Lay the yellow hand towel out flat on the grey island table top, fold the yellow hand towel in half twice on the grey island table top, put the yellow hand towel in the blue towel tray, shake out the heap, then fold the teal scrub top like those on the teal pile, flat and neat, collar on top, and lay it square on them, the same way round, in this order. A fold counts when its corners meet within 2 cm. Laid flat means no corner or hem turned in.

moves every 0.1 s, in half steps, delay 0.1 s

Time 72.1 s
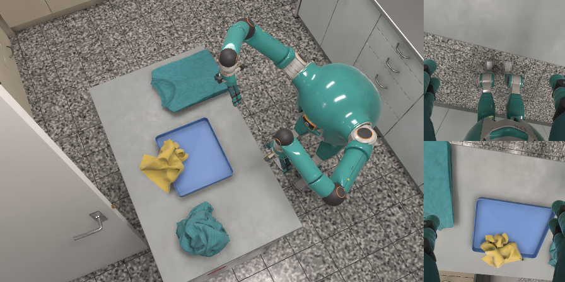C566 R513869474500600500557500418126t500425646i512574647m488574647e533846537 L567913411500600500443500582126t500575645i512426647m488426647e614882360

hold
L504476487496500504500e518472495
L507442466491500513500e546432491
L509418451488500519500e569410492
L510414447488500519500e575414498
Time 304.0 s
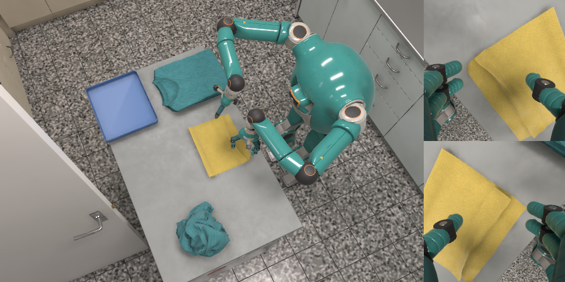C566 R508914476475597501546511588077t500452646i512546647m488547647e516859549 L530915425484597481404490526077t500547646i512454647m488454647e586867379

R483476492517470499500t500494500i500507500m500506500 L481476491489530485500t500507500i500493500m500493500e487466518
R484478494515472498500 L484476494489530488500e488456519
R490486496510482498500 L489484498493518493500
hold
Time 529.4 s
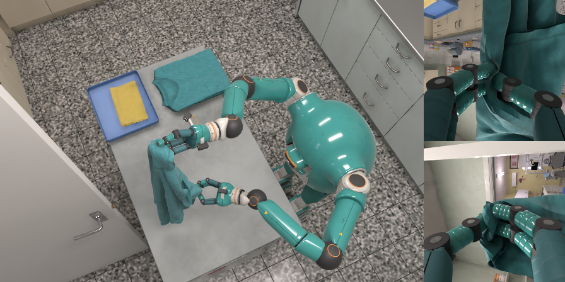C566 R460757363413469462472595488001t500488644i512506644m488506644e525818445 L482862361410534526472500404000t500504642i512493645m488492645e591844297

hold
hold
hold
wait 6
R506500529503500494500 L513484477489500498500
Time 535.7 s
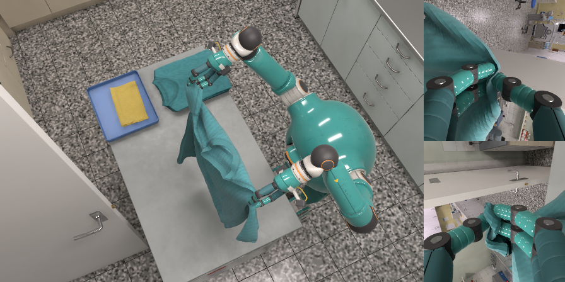C566 R482778426422553465548585521001t500490644i512507645m488507645e530811486 L525778327423553466451415479000t500504642i512493645m488492645e609804319

hold
hold
hold
hold
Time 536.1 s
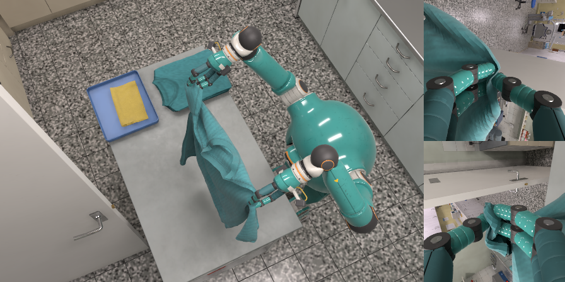C566 R482778426422553465548585521001t500490644i512507645m488507645e530811486 L525778327423553466451415479000t500504642i512493645m488492645e609804319

hold
hold
hold
hold
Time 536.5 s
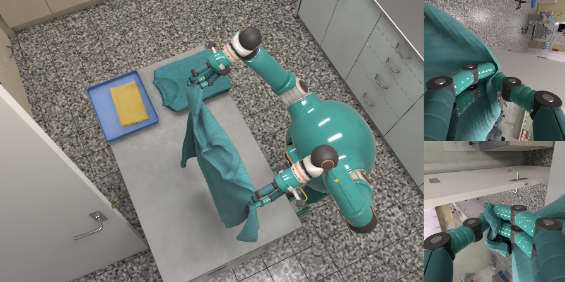C566 R482778426422553465548585521001t500490644i512507645m488507645e530811486 L525778327423553466451415479000t500504642i512493645m488492645e609804319

hold
hold
hold
hold
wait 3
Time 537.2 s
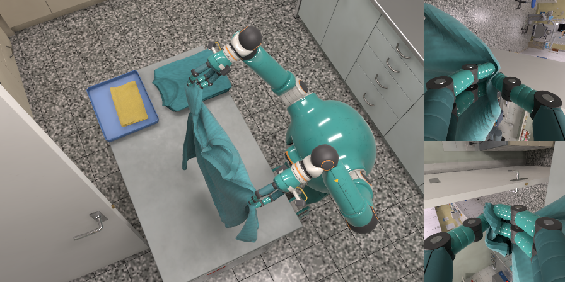C566 R482778426422553465548585521001t500490644i512507645m488507645e530811486 L525778327423553466451415479000t500504642i512493645m488492645e609804319

hold
hold
hold
hold
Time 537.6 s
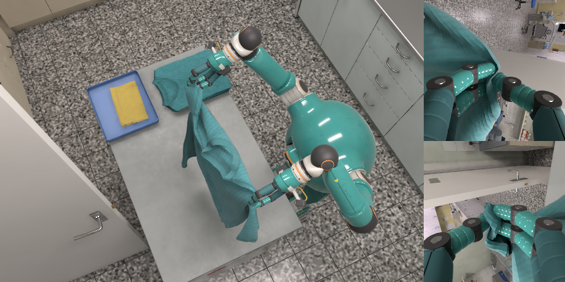C566 R482778426422553465548585521001t500490644i512507645m488507645e530811486 L525778327423553466451415479000t500504642i512493645m488492645e609804319

hold
hold
hold
hold
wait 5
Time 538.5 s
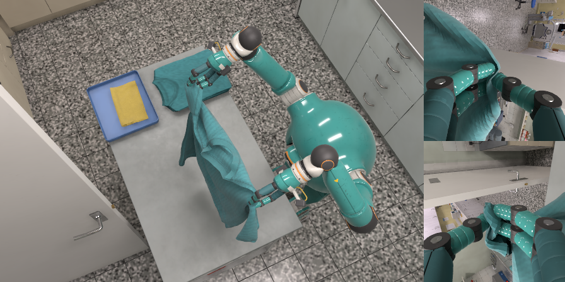C566 R482778426422553465548585521001t500490644i512507645m488507645e530811486 L525778327423553466451415479000t500504642i512493645m488492645e609804319

hold
hold
hold
hold
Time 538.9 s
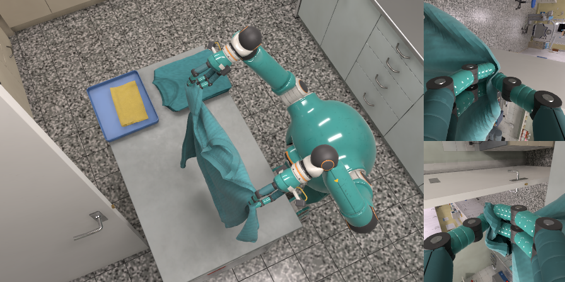C566 R482778426422553465548585521001t500490644i512507645m488507645e530811486 L525778327423553466451415479000t500504642i512493645m488492645e609804319

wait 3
R499504499499500499500 L497498500499502501500
R494526495488502492500 L482486508498504509500
R487552491478504486500 L464474516497508516500e479504502
R483566492474504481500t500522488 L456470522494510519500
R483566492472502480500 L453470522493512520500
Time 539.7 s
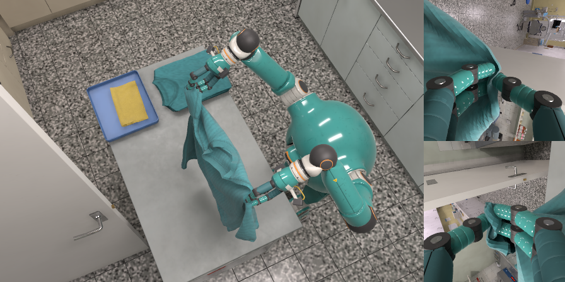C566 R480785425425554461554583511000t500490644i512507645m488507645e526817491 L520774330417546468457411482000t500504642i512493645m488492645e606805320

R482566487473502479500 L456470522493512520500
R485560484472504480500 L459466522494512522500
R485562484472504480500i500484492 L458466519494512522500
R485566484472504480500 L458468516495510520500
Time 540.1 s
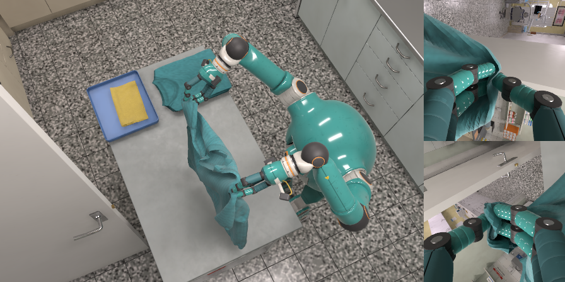C566 R477799422432555452566575493000t500490644i512507645m488507645e521826498 L510767334409532473470405490000t500504642i512493645m488492645e602806321

R487566485472504480500 L458470519494510522500
R488564484474504481500 L458472519493512520500
R491562468472502480500 L457480515495512517500
R493560451472502480500 L455488514498512517500
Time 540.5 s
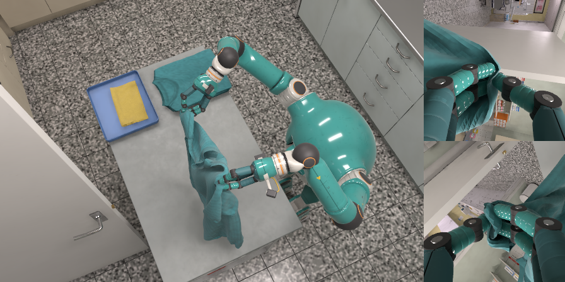C566 R474813418438554443575562477000t500490644i512507645m488507645e519835504 L501761338404518480483402497000t500504642i512493645m488492645e598807323

R491560441472504480500 L455492514499512518500
R493560439472504480500 L457492515501514517500
R496560439472504480500 L455492516499512516500
R497558441472504480500e487526496 L454490518498512517500
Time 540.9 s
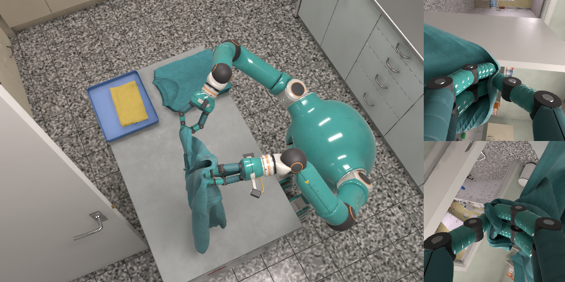C566 R473825406444551435582546465000t500491644i512507645m488507645e516840504 L492759341401507488493400498000t500504642i512493645m488492645e594810322

R499560442472502480500 L455490516498512517500
R497562444472502480500 L457490512499512516500
R496560442472504480500 L458492513499514516500
R496560442472504480500 L457492515498514517500
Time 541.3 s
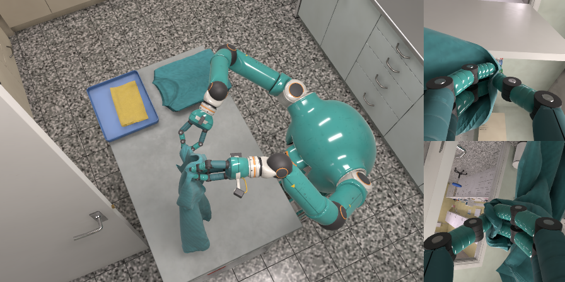C566 R472838394449544426586525456000t500491644i512507645m488507645e513847502 L483756344400496496504400499000t500504642i512493645m488492645e588813324

R496560442472504483500 L454492512499512518500
R497556446474504484500 L457492512499512516500e477508520
R498536466484502488500t500514493i500491496m500491496 L475494507
Rt500500499i500503500m500503500 L494494500
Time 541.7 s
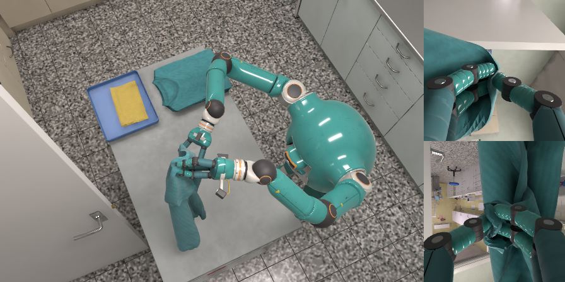C566 R471851380453535419587502450000t500491644i512507645m488507645e508857497 L472755348402483507517401499000t500504642i512493645m488492645e581816328

Rt500490502i500512502m500511502 L503496503500500503500
Rt500488502i500513502m500513502
Rt500488502i500512502m500511502 L499502499
Rt500495501i500505501m500505501
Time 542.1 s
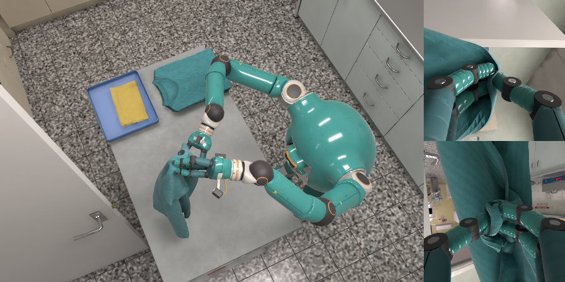C566 R472851380453535419587500450019t500481645i512518646m488517647e508857497 L472754348402482507518402499000t500504642i512493645m488492645e581816328

Rt500499500i500501500m500501500
Rt500497500i500503500m500504500
Rt500489500i500510500m500511500
Ri500510500
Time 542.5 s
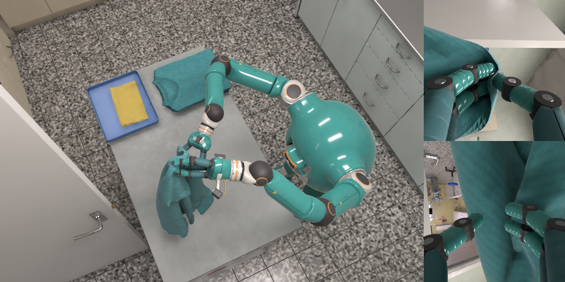C566 R471851380453535419587500450028t500477646i512522647m488522647e508857497 L472754348402482507518402499000t500504642i512493645m488492645e581816327

hold
hold
hold
Rt500497500i500504500m500503500
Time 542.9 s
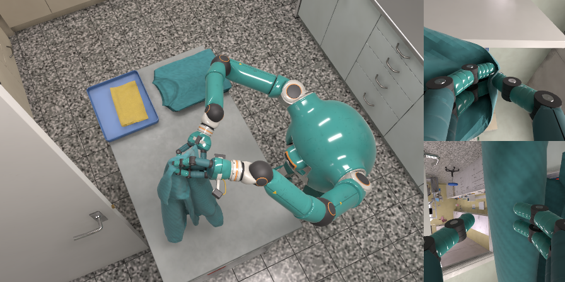C566 R471851380453535419587500450046t500467646i512531647m488531647e508857497 L472754348402482507518402499000t500504642i512493645m488492645e581816327

Rt500489500i500512500m500512500
hold
Rm500509499
hold
